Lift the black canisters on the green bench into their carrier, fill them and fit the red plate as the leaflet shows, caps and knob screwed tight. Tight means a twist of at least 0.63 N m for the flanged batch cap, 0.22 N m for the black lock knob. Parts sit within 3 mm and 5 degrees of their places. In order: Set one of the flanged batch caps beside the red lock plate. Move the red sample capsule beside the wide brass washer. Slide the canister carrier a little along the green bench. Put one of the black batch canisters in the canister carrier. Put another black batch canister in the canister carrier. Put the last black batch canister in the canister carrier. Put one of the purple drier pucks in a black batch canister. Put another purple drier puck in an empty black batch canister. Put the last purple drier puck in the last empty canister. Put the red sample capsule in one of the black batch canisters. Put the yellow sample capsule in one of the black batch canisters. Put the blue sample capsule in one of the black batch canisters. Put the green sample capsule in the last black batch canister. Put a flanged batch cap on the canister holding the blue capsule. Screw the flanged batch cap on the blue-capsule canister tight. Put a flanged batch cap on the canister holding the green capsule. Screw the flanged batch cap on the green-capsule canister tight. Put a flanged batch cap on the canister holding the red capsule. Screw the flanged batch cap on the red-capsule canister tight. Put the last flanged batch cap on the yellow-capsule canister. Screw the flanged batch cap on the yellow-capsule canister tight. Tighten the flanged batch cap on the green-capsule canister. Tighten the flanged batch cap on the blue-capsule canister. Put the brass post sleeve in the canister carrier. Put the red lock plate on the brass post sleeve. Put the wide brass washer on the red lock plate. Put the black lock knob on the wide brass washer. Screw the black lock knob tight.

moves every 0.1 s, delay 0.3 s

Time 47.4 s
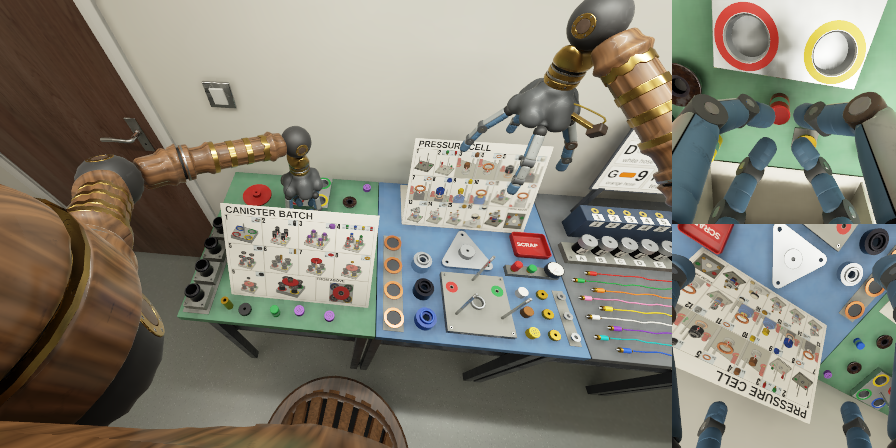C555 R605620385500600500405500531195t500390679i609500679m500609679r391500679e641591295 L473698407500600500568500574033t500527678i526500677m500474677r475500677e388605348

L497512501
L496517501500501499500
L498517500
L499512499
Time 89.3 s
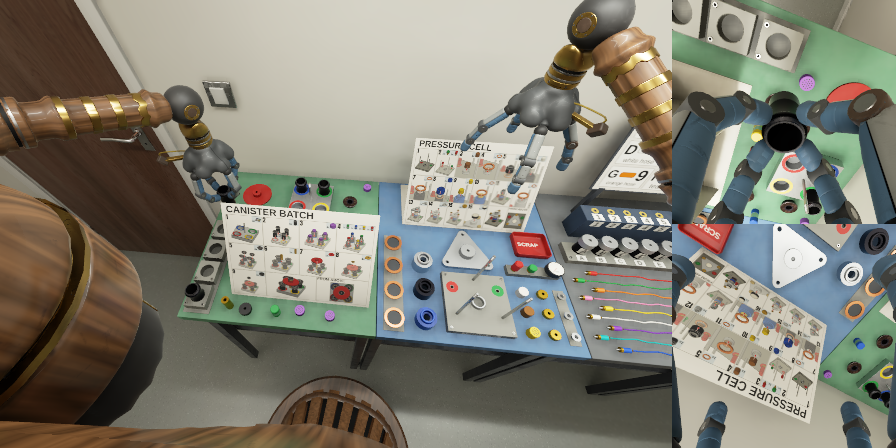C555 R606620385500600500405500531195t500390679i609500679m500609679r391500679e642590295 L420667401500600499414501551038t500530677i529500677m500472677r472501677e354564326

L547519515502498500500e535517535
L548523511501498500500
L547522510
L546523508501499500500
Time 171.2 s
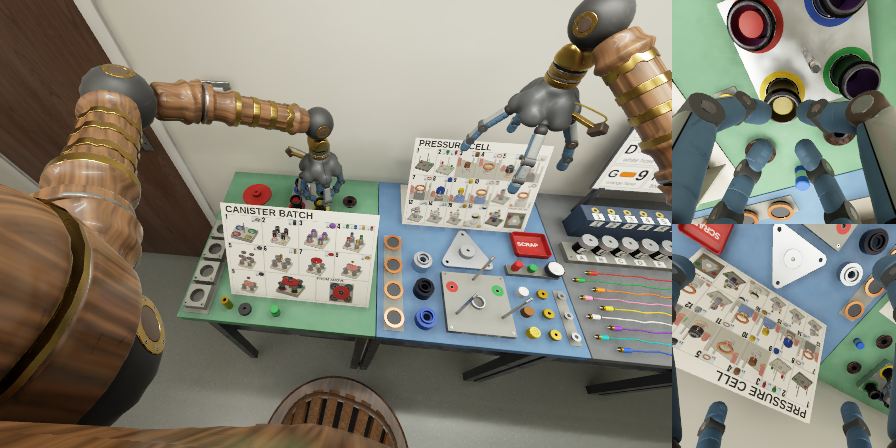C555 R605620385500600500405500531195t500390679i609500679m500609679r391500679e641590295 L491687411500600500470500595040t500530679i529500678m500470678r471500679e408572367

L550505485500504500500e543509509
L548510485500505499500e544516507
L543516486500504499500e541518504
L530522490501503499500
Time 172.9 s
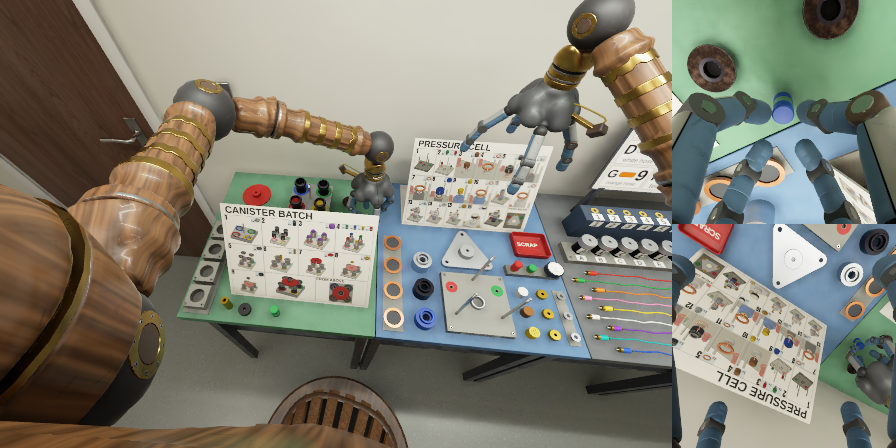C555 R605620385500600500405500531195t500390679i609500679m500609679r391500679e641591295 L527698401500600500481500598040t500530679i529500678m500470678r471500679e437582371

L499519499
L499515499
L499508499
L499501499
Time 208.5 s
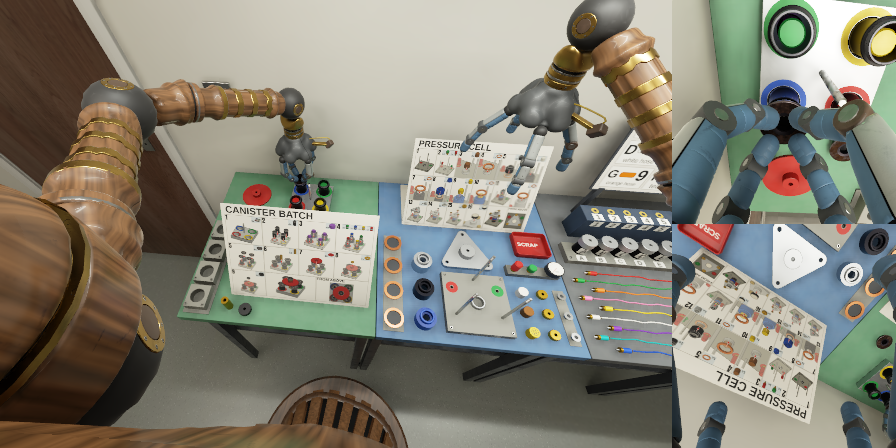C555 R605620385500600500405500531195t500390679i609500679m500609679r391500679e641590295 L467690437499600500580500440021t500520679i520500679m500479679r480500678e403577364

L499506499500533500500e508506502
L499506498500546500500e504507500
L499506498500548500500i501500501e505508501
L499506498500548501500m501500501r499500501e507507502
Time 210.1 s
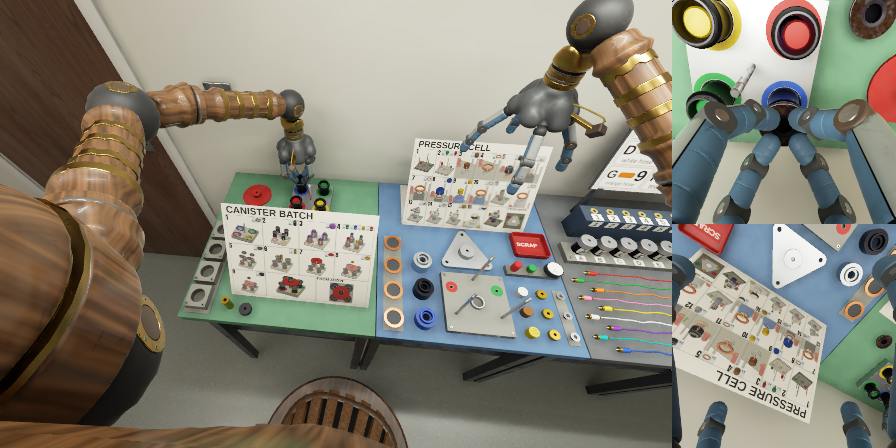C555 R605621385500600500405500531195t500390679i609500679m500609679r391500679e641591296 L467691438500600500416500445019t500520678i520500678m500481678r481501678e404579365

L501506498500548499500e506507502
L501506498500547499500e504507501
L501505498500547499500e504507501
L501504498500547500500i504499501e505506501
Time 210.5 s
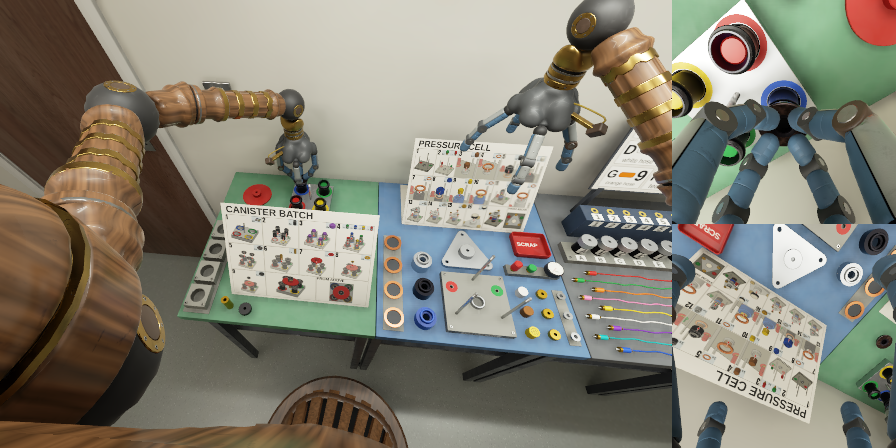C555 R605621385500600500405500531195t500390679i609500679m500609679r391500679e641591296 L467691438499600500401499514020t500520679i520500679m501480679r480500679e404579365

L501502498500542500500m500496501e503505500
L501502498500524499500t500503501r497499501
Lt500503501m499497501
L501502498500502500500
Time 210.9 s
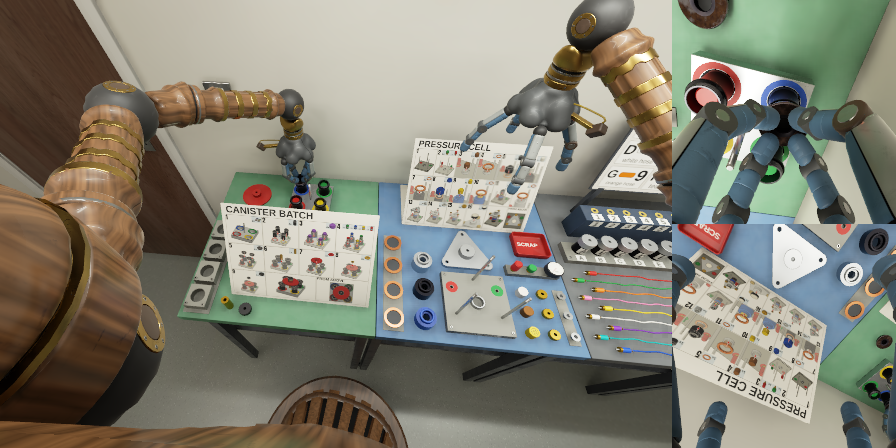C555 R605620385500600500405500531195t500390679i609500679m500609679r391500679e641591296 L467691437500600500433500574020t500520679i520500679m501480679r480499679e403579364

hold
L500501498500495500500i501500502r498500501
L500499498500477500500e506502502
L500497498500461500500i501500501m499499501
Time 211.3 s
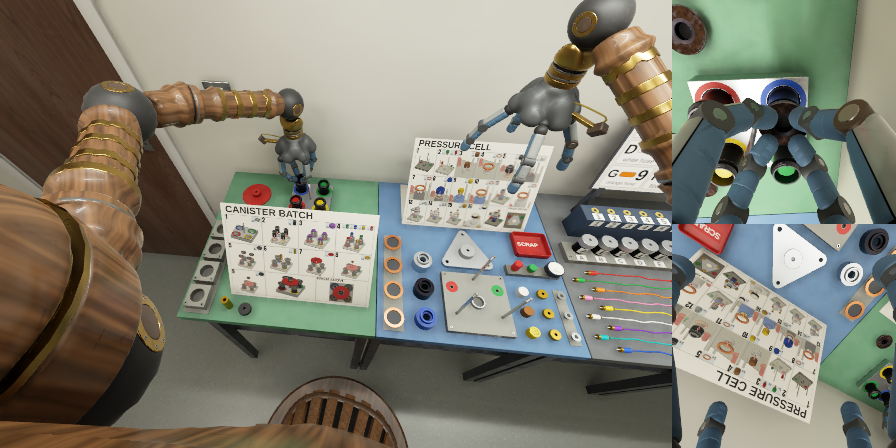C555 R605620385500600500405500531195t500390679i609500679m500609679r391500679e641590295 L467691437500600500443500582022t500521679i522500679m501479679r479499679e403578364

L501497498500455499500t500500499m499501500r500501500e506501503
L500498498500454499500t500498499i499500499m500502499r501501499
L500498499500454500500i498500499r502501499e506502502
L500499498500454500500
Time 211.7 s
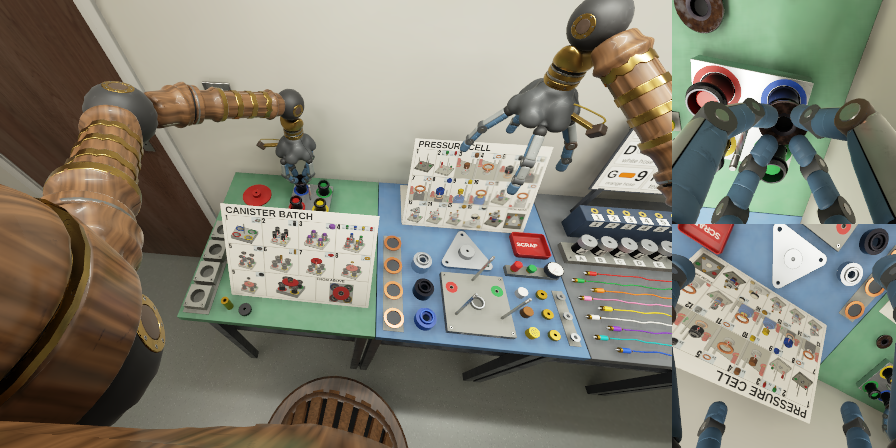C555 R605621385500600500405500531195t500390679i609500679m500609679r391500679e641591295 L467691437500600500414500552026t500523680i522500680m500477680r478499680e403578364

L501498499500454500500t500499500e506503502
L501499498500454500500
L501499499500454500500e508502503
L500500499500454500500
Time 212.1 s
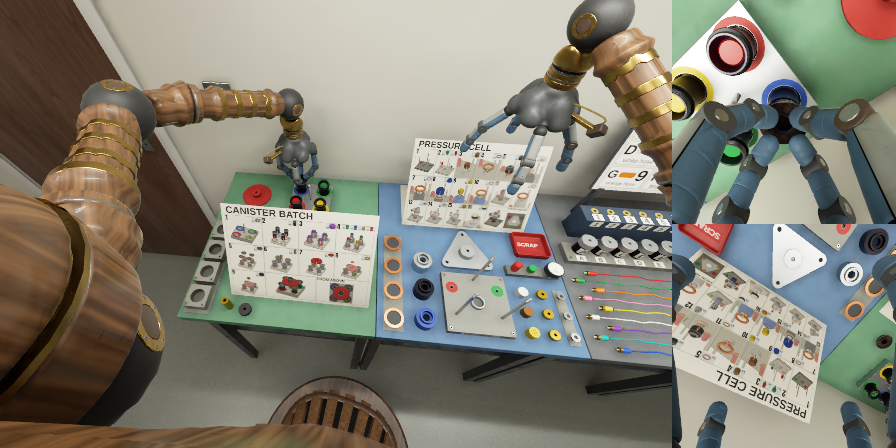C555 R605620385500600500405500531195t500390679i609500679m500609679r391500679e641591295 L467690437500600500402500483022t500521679i521500679m500479679r479500679e403578364

L500499499500454500500e505502501
L500499498500454500500
L500498499500454500500e506502502
L500499498500454500500
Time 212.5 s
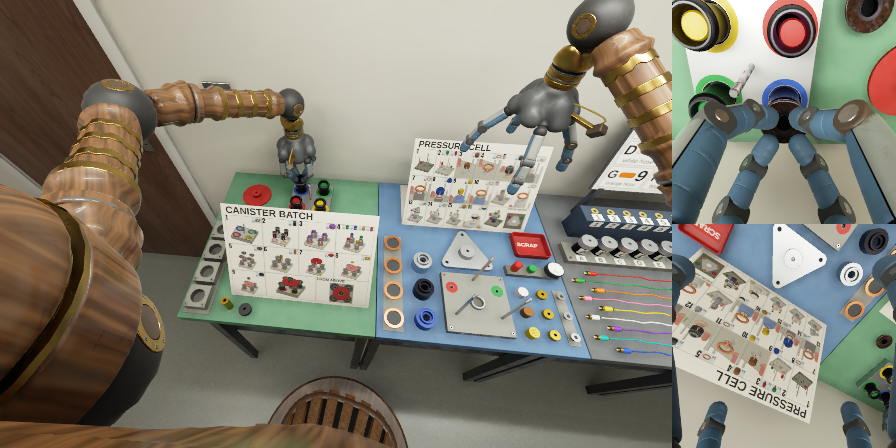C555 R605621385500600500405500531195t500390679i609500679m500609679r391500679e641591295 L467691437500600500437500422022t500520679i521500679m500479679r480500679e403578364

L500499499500455500500e505502501
L500499498500455500500
L500499499500454500500e505501501
L500499499501454500500
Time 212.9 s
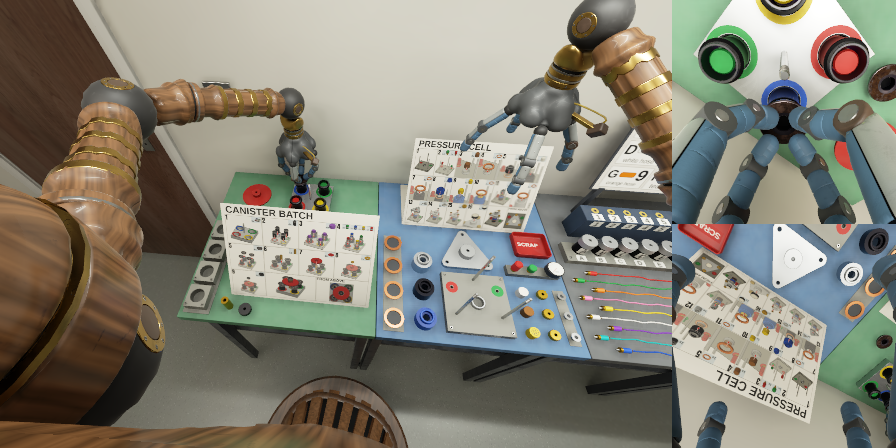C555 R605620385500600500405500531195t500390679i609500679m500609679r391500679e641590295 L467690437500600500504500400022t500520679i521500679m500479679r480500679e403577364

L500499499501454500500e507502503
L500500498500454500500
L500502498500454500500e507505502
L500504498500466500500
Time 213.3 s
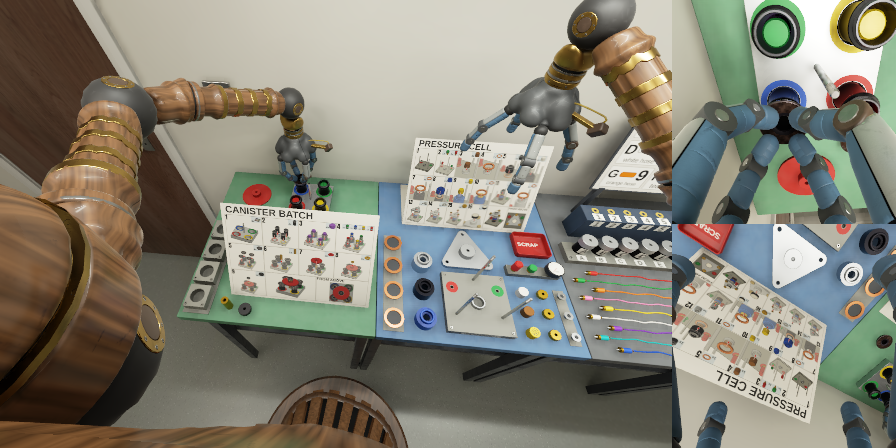C555 R605620385500600500405500531195t500390679i609500679m500609679r391500679e641590295 L467690437500600500568500427022t500520679i521500679m500479679r480500679e404577364

L500504499500502500500
L499506499500533500500i501499500e507507502
L499506498500545500500e505505501
L499506498500548500500m501500500e505507501
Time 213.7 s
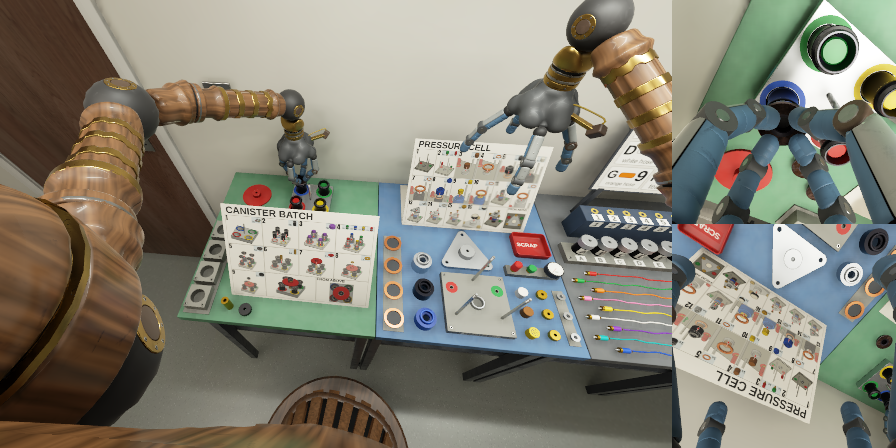C555 R605621385500600500405500531195t500390679i609500679m500609679r391500679e641591295 L467692437500600500596500472021t500520679i519501679m500479679r480500679e404578365

L499506499500548500500t500502501e504507500
L499506499500547500500i502500501m502500501r499499501e505507501
L500506499500547500500e506507501
L500506499500548500500i502499501m502500501e506507501
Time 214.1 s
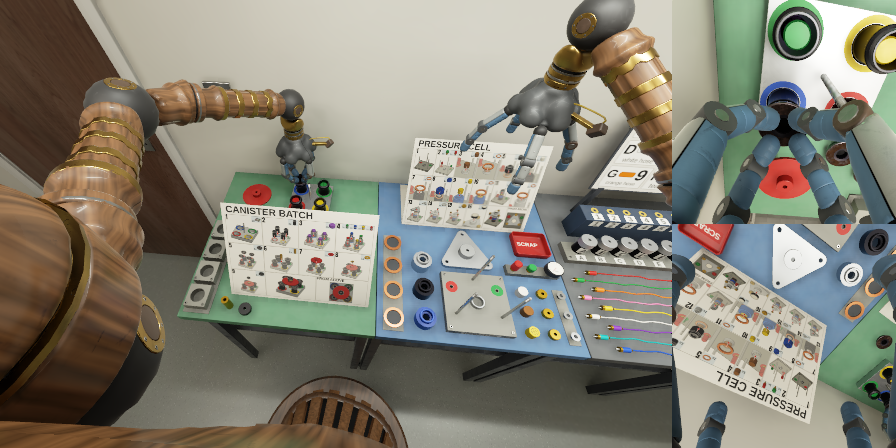C555 R605620385500600500405500531195t500390679i609500679m500609679r391500679e641591296 L467691437500600500558500419020t500519678i519500678m499480678r480501678e404578365

L500506498500548500500r498498501e504507500
L500506498500547500500e505507501
L500506498500547500500m503499501e504507500
L500506498500548500500r498498501e504507500
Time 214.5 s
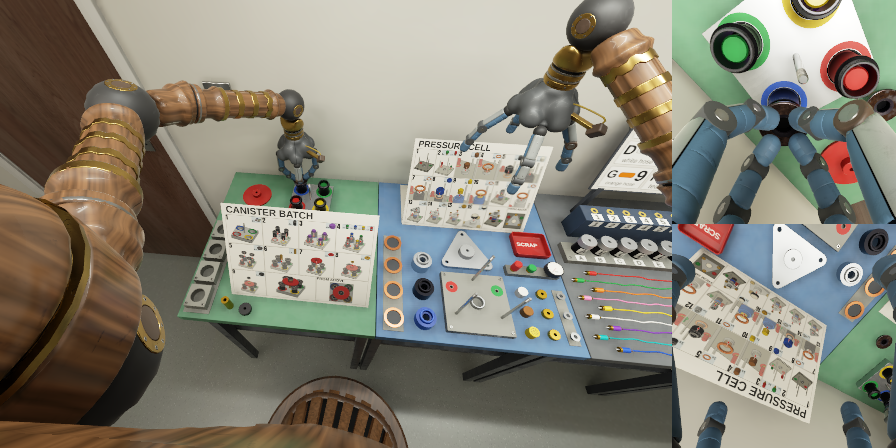C555 R605620385500600500405500531195t500390679i609500679m500609679r391500679e641591296 L467691438500600500491500400020t500520679i520500679m499481679r481501679e404578365

L500506498500548500500t500502501e504507500
L500506498500547500500r497498501e504507500
L500506498500547500500m504498501e504507500
L500506498500548500500i502499501e506507501
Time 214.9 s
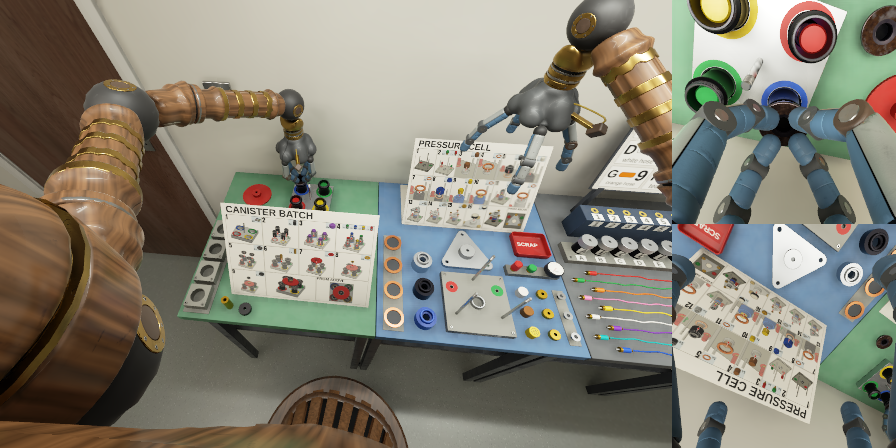C555 R605620385500600500405500531195t500390679i609500679m500609679r391500679e641590296 L467691438500600500428500431020t500520679i520500679m499481679r481500679e404578365

L500506498500548500500e506507501
L500506498500547500500e504507500
L500506498500547500500m503497501e505507501
L500505498500548500500e505506501
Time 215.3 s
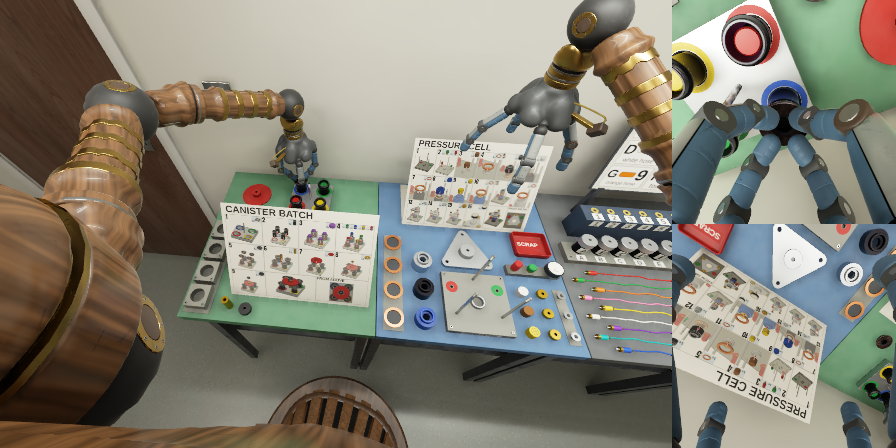C555 R605621385500600500405500531195t500390679i609500679m500609679r391500679e641591296 L467692437500600500400500496020t500520679i520500679m500481679r480499679e404579365

L501503498500548499500t500502502i502500502r498500502e504505501
L501501498500535499500m501497502
L500499498500500500500
L500497498500468500500t500502501i503500501m499498501r498500501e505501502
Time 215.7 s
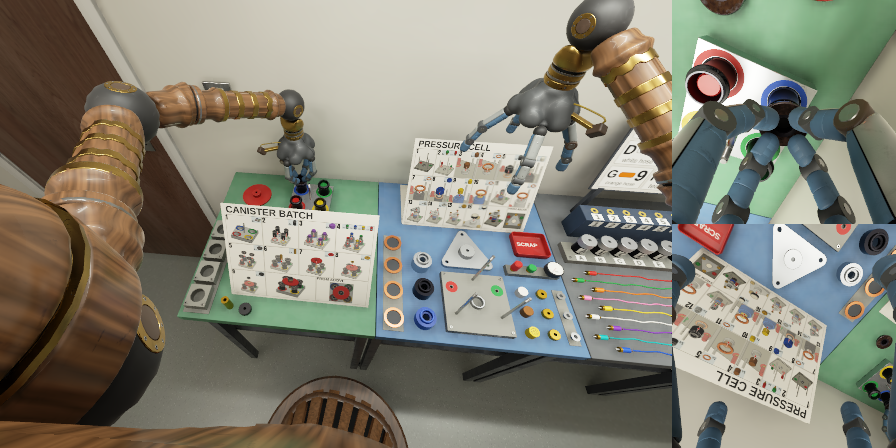C555 R605620385500600500405500531195t500390679i609500679m500609679r391500679e641591296 L467692437500600500422500562020t500520679i520500679m502480678r480499679e403579365

L500497498500456500500m498499500
L501498499500454500500t500500499i500500499m498501499r500501499e505502501
L501499498500454500500t500499499i498500499m498502499r501501499
L501498499500454500500e505501501
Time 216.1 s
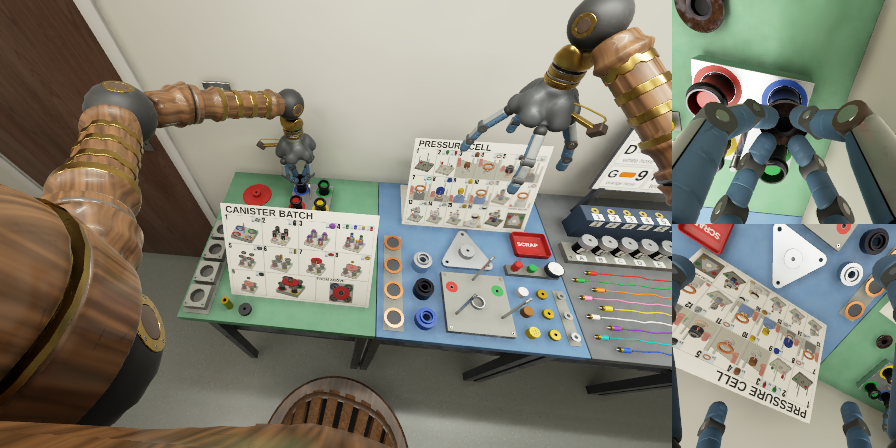C555 R605620385500600500405500531195t500390679i609500679m500609679r391500679e641591295 L467691437500600500414500551024t500522680i522500680m502478680r478499680e403578364

L500499499500454500500t500499499
L500499499500454500500r501500500e505502501
L500499498500463500500
L500499498500482500500
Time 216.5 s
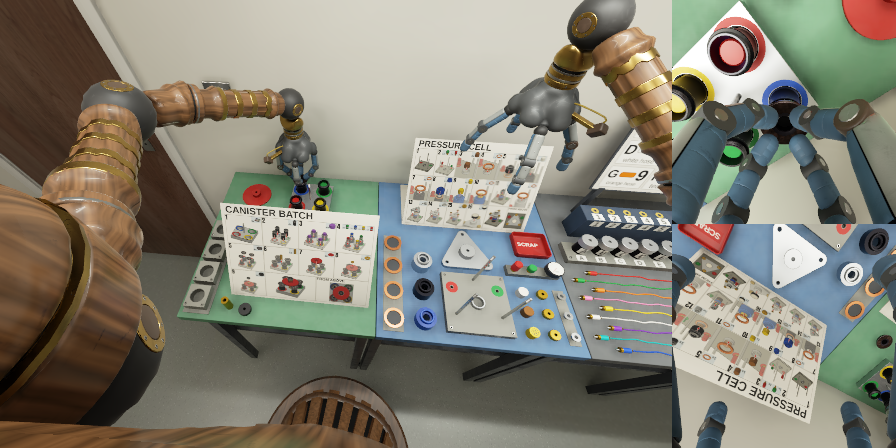C555 R605620385500600500405500531195t500390679i609500679m500609679r391500679e641590295 L467690437500600500402500482022t500521679i521500679m500479679r479500679e403578364

hold
L500499499
hold
L501499499500491500500
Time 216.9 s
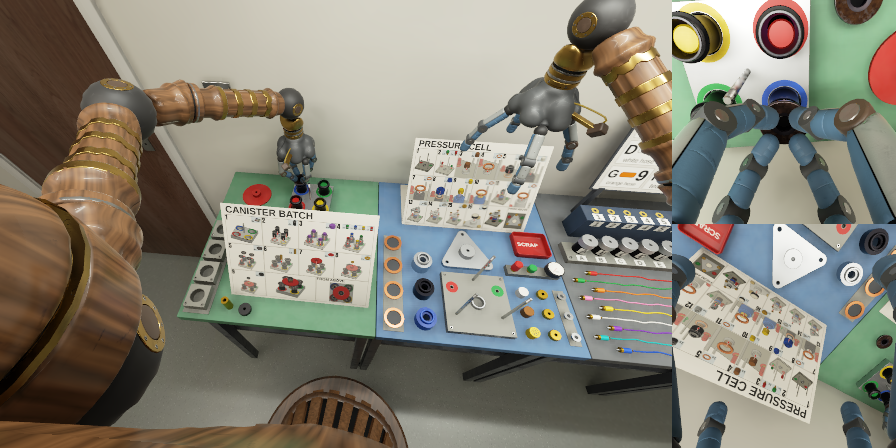C555 R605620385500600500405500531195t500390679i609500679m500609679r391500679e641590295 L467691437500600500418500443021t500520678i520500679m500479679r480500679e403578364

L501499499501472500500e507501503
L500499498501459500500
L500498498500455500500e507501503
L500499498500454500500
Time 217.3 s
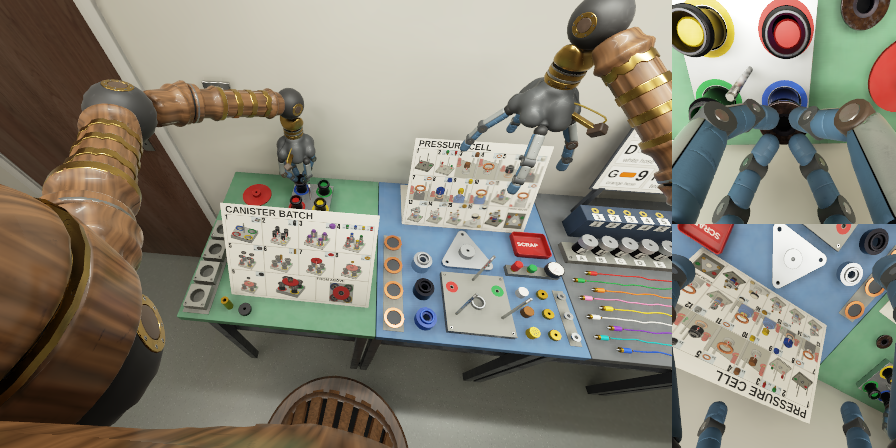C555 R605620385500600500405500531195t500390679i609500679m500609679r391500679e641590295 L467691437500600500431500428021t500520678i520500679m500479679r480500679e403577364

L500499499500454500500e506502502
L500499499500454500500
L500498499500454500500e506502502
L500499498500454500500
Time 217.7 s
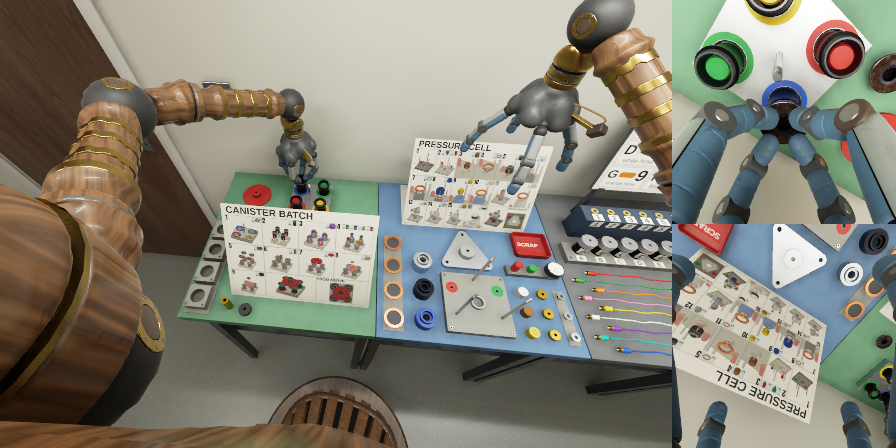C555 R605620385500600500405500531195t500390679i609500679m500609679r391500679e641590295 L467691437500600500495500400021t500520678i520500679m500479679r480500679e403577364

L500499499500454500500e507502502
L500499499500454500500
L500500499501454500500e504503501
L500503498501454500500
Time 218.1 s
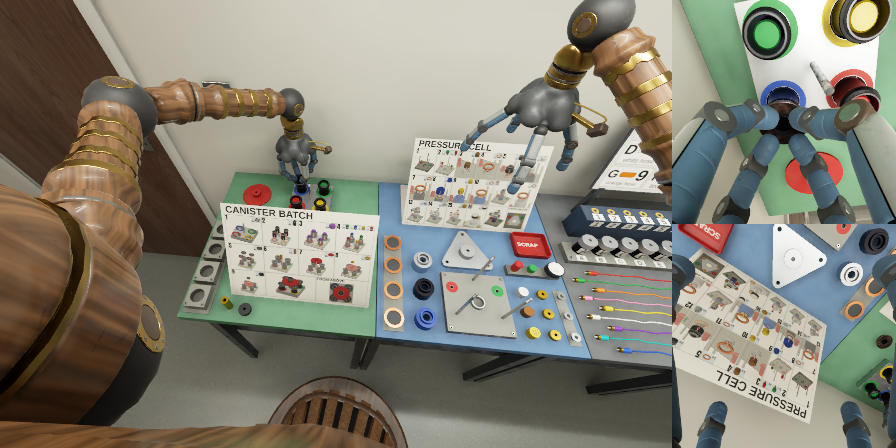C555 R605620385500600500405500531195t500390679i609500679m500609679r391500679e641591295 L467691437500600499562500421021t500520678i520500679m500479679r480500679e404577365

L500503499500466500500e506505501
L500504499500502500500
L501506498500534500500e508507502
L501506498500545500500e506507501
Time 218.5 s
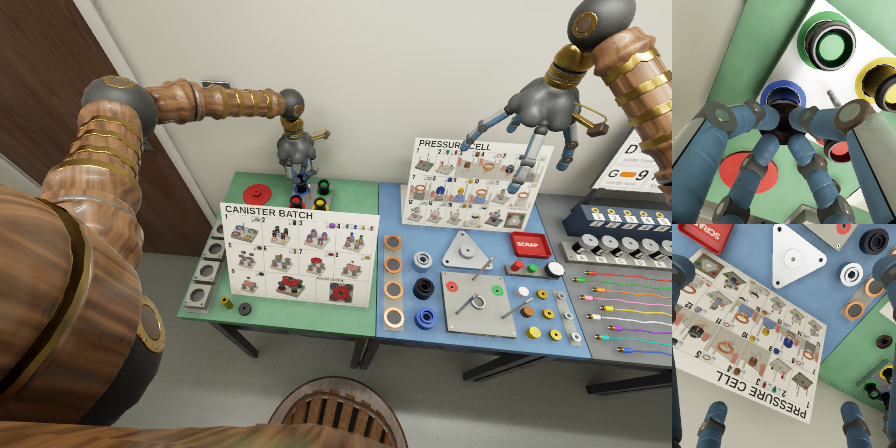C555 R605620385500600500405500531195t500390679i609500679m500609679r391500679e641590295 L467691437500600500597500474021t500520678i520500679m500480679r480499679e404577365

L501506498500547500500e505508501
L501506498500548500500t500500501i502501501e505508501
L501506498499548500500r498500500e505508500
L500506498499548500500m502499500e506508501
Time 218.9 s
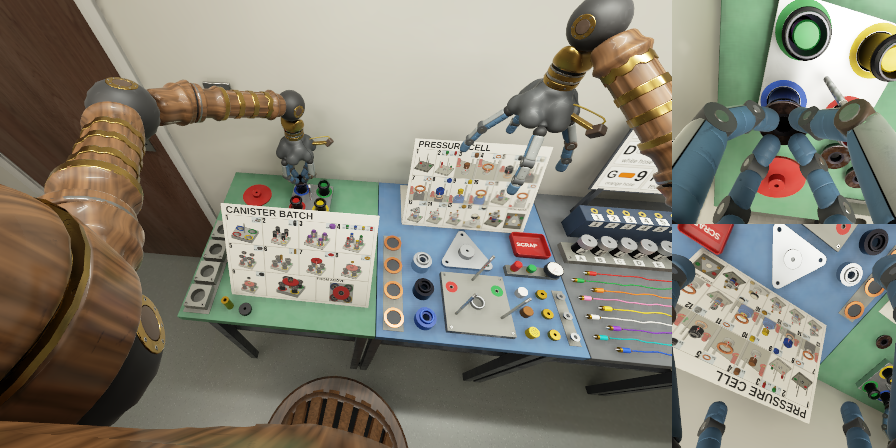C555 R605620385500600500405500531195t500390679i609500679m500609679r391500679e641591296 L467691437499600500566501425020t500520678i519499678m499480679r481500679e404577365

L500506498500547500500t500501501i502502501e506507502
L500506498500547500500e505507501
L500506498500548500500t500502501i503502501m502500501r500500501e505508501
L500506499500548500500e504508500
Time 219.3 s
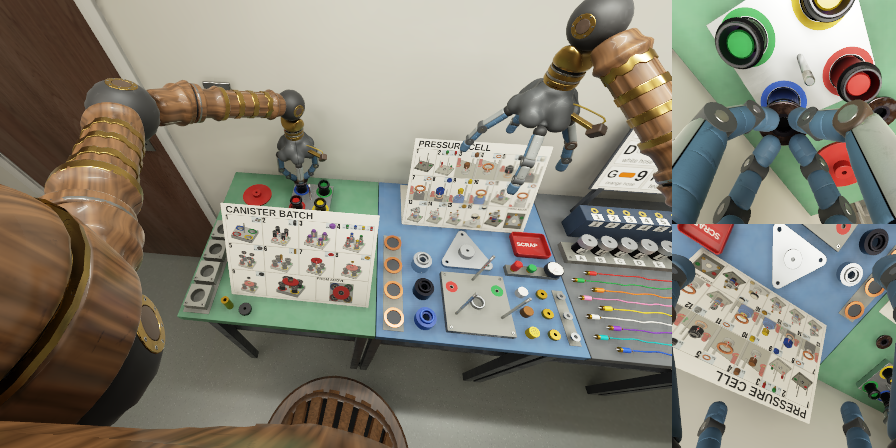C555 R605620385500600500405500531195t500390679i609500679m500609679r391500679e641591296 L467692437500600500500500400020t500519678i519499678m499480678r479500678e404578365

L500506499500547500500t500503501e504507500
L500506498500547500500i503501501r500499500e505507501
L500506498500548500500m501498501e504507500
L500506498500548500500t500503502i503500502r500498501e504507500
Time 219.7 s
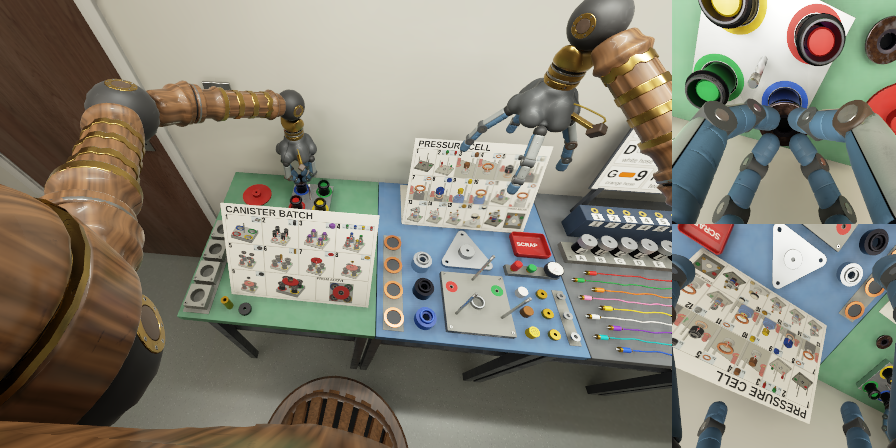C555 R605620385500600500405500531195t500390679i609500679m500609679r391500679e641590296 L467691438500600500434500425019t500519678i520501678m501481679r480501679e404578365

L499506498500547500500e505507501
L499506498500547500500i503499502m500497501r499498501e505507501
L500506498500547500500e505508501
L500506498500548500500e505508501
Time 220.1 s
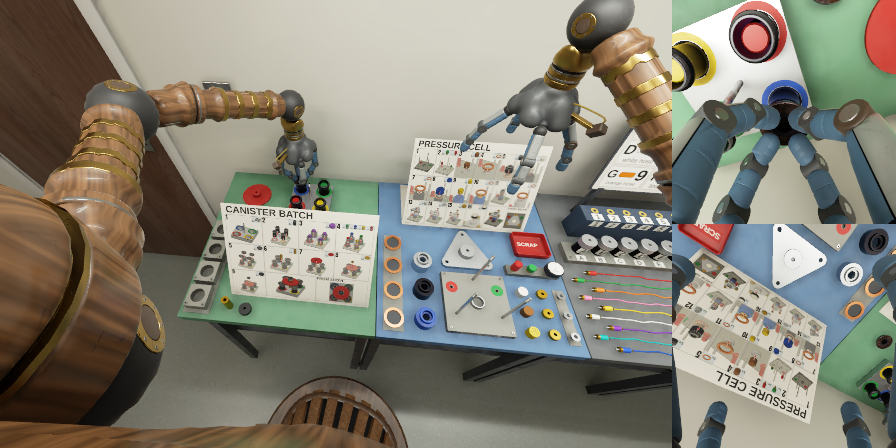C555 R605620385500600500405500531195t500390679i609500679m500609679r391500679e641591296 L467692438500600500401500486019t500520679i520501679m501481679r481500679e404578365

L500505498500548500500m499497502e506507502
L500503498500547500500i503499502r498498501e503505500
L500501498500535499500t500504502
L500499498500500499500
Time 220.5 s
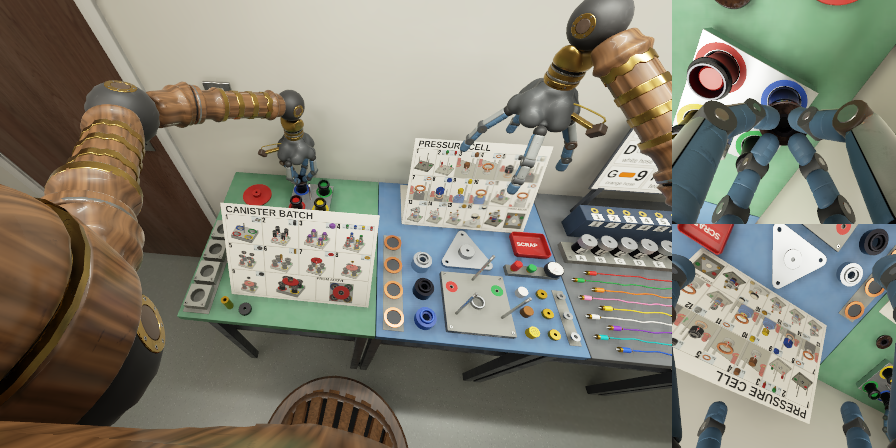C555 R605620385500600500405500531195t500390679i609500679m500609679r391500679e641591296 L467692437500600500416500555020t500519679i520501679m501480679r481500679e404579365

L500497498500468500500r499501500e505500502
L500497498500456500500m500498500r500501499
L500498498500454500500t500500499i500500499m500500499r501501499e507501503
L500499498500454500500t500498499i498500499m500502499
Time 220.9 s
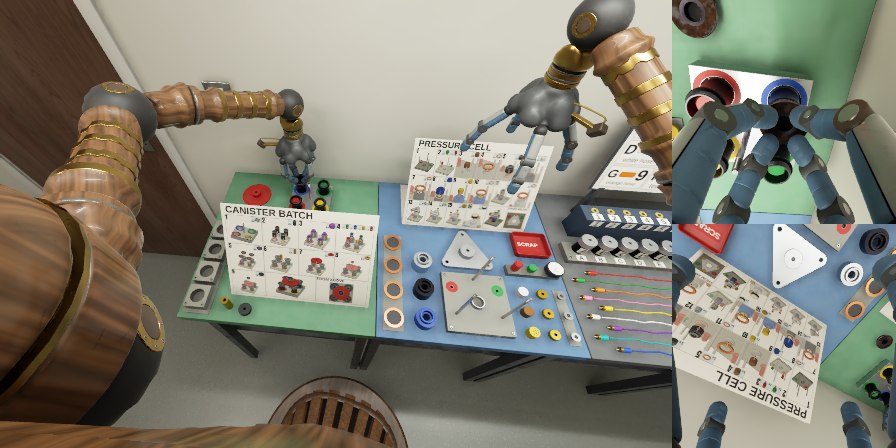C555 R605620385500600500405500531195t500390679i609500679m500609679r391500679e641590295 L467691437500600500419500559025t500522680i522500680m500478680r479499679e403578364

L501498499500454500500t500497499i498500499r500501500e506502502
L500500498500454500500
L500499499500455500500e506502502
L500499499500454500500
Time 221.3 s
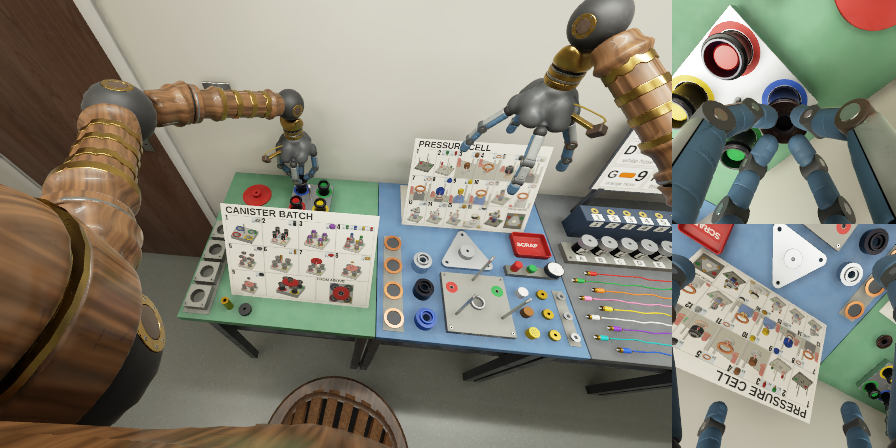C555 R605620385500600500405500531195t500390679i609500679m500609679r391500679e641591295 L467691437500600500400500491023t500521679i521500679m500479679r480500679e403578364

L500499499500454500500e506502502
L500499498500454500500
L501498499500454500500e507502502
L500499499500454500500
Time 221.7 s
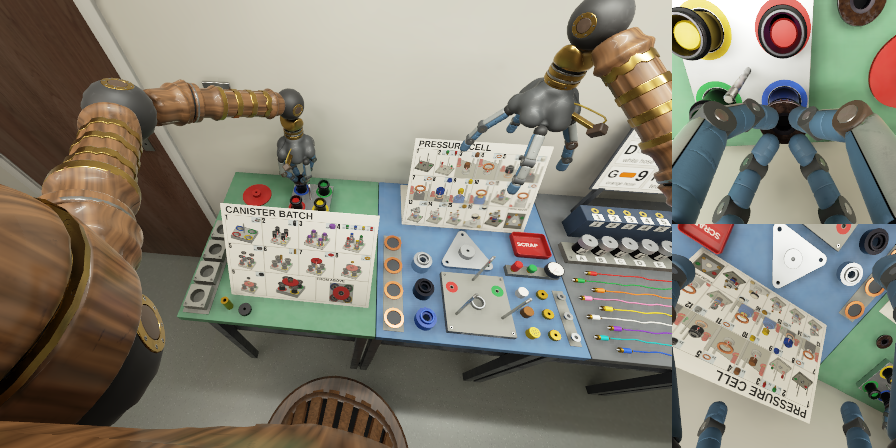C555 R605620385500600500405500531195t500390679i609500679m500609679r391500679e641590295 L467691437500600500431500428021t500520679i521500679m500480679r480500679e403577364

L500500498500454500500e506502502
L500500498500454500500
L500498499500455500500e506502502
L500498499500455500500
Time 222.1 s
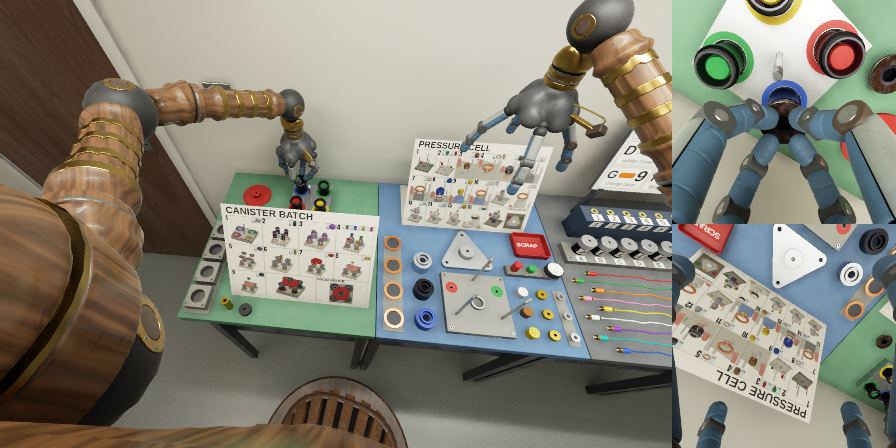C555 R605620385500600500405500531195t500390679i609500679m500609679r391500679e641591295 L467691437500600500495500400021t500520679i521500679m500480679r480500679e404577364

L500499499501466500500
L500499499501485500500
hold
hold
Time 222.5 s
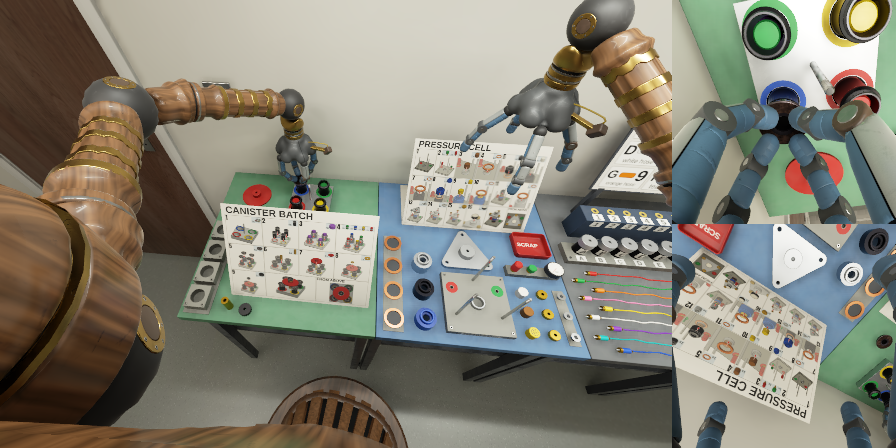C555 R605621385500600500405500531195t500390679i609500679m500609679r391500679e641591295 L467691437500600500556500417021t500520679i521500679m500480679r480500679e404577364

L500499498500498500500e507500503
L500499498500481500500e507500503
L501499499500463500500
L500501499500455500500e508504503
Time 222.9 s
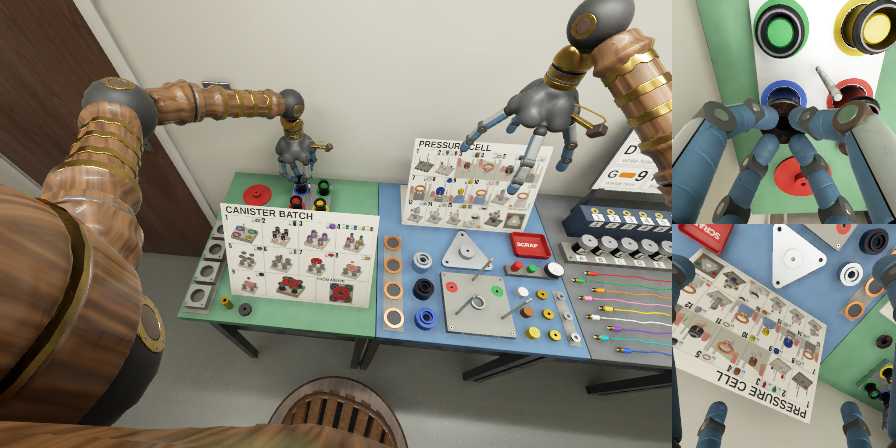C555 R605620385500600500405500531195t500390679i609500679m500609679r391500679e641591295 L467691437500600500559500419021t500520679i521500679m500480679r480500679e404576365

L500503499500454500500
L500503499500479500500
L500505498500517500500t500501500e506507501
L500506498500540500500e506507501
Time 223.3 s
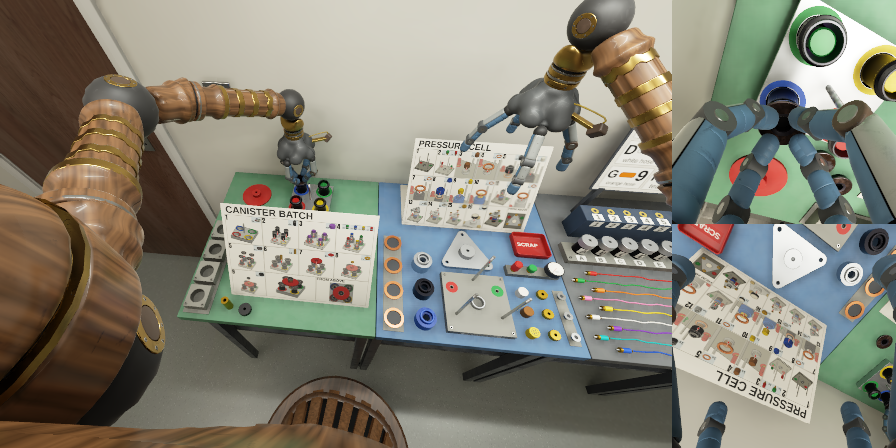C555 R605620385500600500405500531195t500390679i609500679m500609679r391500679e641591295 L467692437500600499596500471020t500519679i520500679m500480679r480500679e405576365

L500506498500547500500e506507501
L500506498500548500500e504508500
L500506498500548500500t500502501e505508501
L500506498500548500500m501498501r500499501e505508501
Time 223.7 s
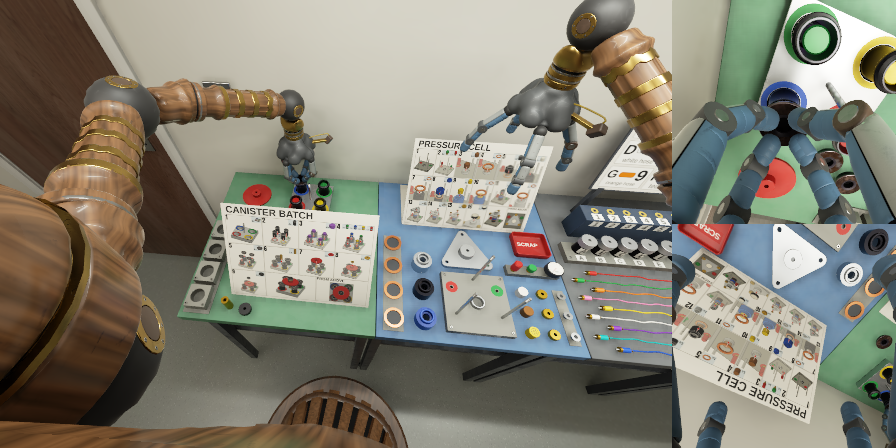C555 R605620385500600500405500531195t500390679i609500679m500609679r391500679e641591296 L467692438500600500574500432019t500519678i519500678m499481679r480501678e405577365

L500506498500547500500m502498501e505508501
L500506498500547501500i502501501e506508501
L500506498500548500500e505508501
L500506498500548500500t500503501e505508501
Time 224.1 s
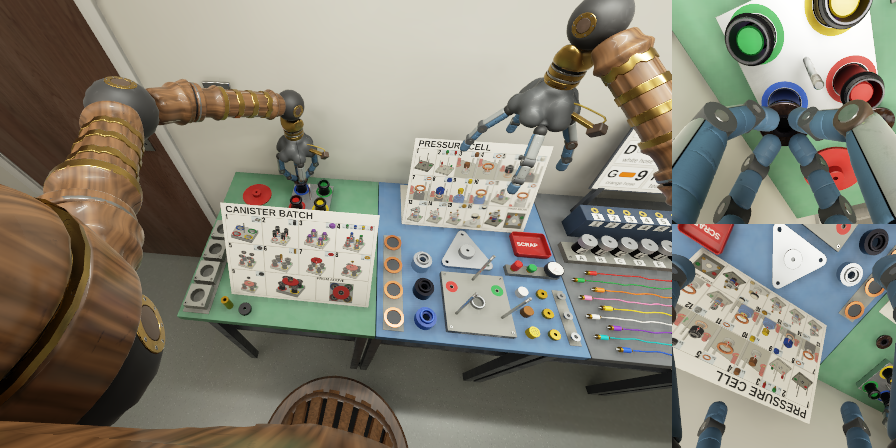C555 R605620385500600500405500531195t500390679i609500679m500609679r391500679e641590296 L467691438500600500511500401019t500519678i519500678m499481679r480501679e404577365

L500506498500547500500m501497501e505508501
L500506498500547500500r499498501e505507501
L500506498500547500500i503501501r498498501e505508501
L500506498500548500500t500502502e504508500
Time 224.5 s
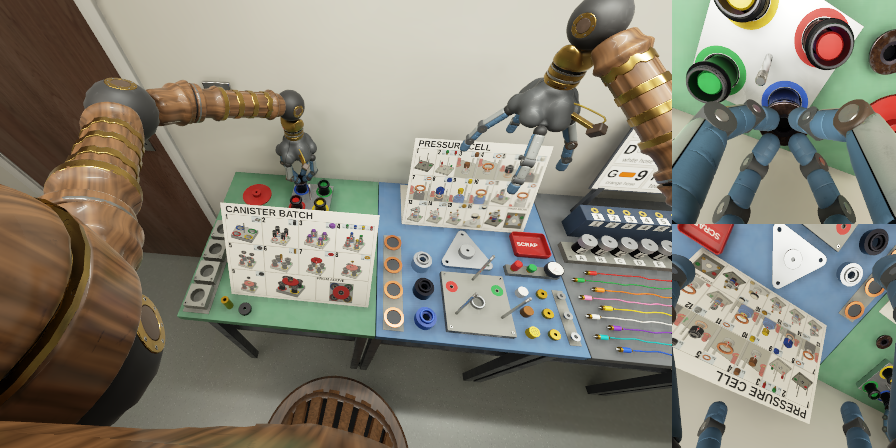C555 R605620385500600500405500531195t500390679i609500679m500609679r391500679e641590296 L467692438500600500443500418020t500520678i519500678m500481678r481501679e404578365

L500506498500548500500e504508500
L500506498500547500500e504507500
L500506498500547500500r497498501e505507501
L500506498500548500500t500503501e505507501
